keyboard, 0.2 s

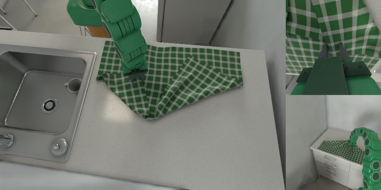R -55 639 325, 2 100 -2, -98 2 -18, 38. Camera 1564, -4 93 35, 100 5 0

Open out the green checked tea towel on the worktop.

> r1 x10
